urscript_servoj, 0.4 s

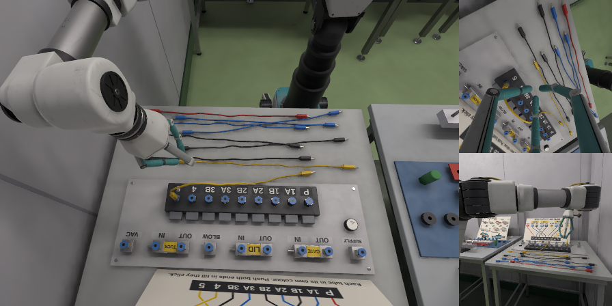R joints 96 69 -86 66 -82 105 61, 522 -492 137, -15 19 -97, -45 86 24, 18, tips 0 -15 199, 14 8 200, -13 8 200. Torso joints 303. Base. Camera 762 -381 654, -43 0 -90, 3 100 -1
servoj([1.6759, 1.2079, -1.4959, 1.1458, -1.4253, 1.8284, 1.0571])
rq_move(229)
set_thumb([0.000, -0.015, 0.199])
set_index([0.014, 0.008, 0.200])
set_middle([-0.013, 0.008, 0.200])
set_torso([0.303])
set_base([0.000, 0.000, 0.0000])

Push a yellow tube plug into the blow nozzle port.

servoj([1.6209, 1.2312, -1.4766, 1.2224, -1.2759, 1.8177, 1.4262])
rq_move(234)
set_thumb([0.000, -0.014, 0.200])
set_index([0.012, 0.007, 0.199])
set_middle([-0.013, 0.007, 0.199])
set_base([0.000, 0.000, -0.0001])
